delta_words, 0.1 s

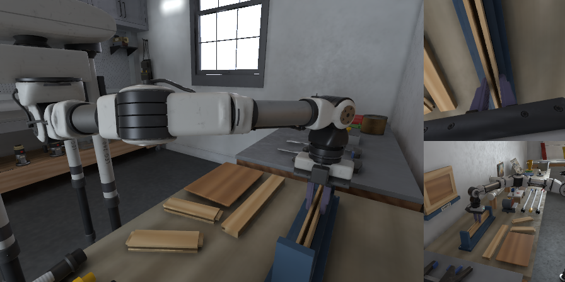R 248 296 432, 0 100 0, 82 0 -57, 19. Base. Camera 1188, 0 30 95, 100 0 0

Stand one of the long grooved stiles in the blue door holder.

R down 5 tipaway 0 close 19 B500500500
